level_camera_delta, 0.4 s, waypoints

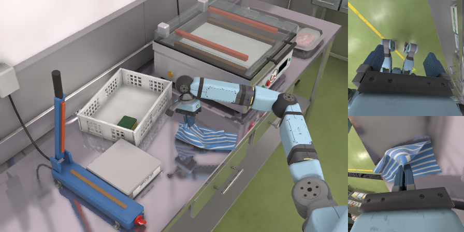R 76 1125 1232, 14 96 -22, -80 25 55, 3. L -30 1041 435, 0 100 0, -15 0 99, 94. Camera 2071, 1 66 75, 100 -1 0

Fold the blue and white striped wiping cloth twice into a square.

R501513518497500497499 L500500500
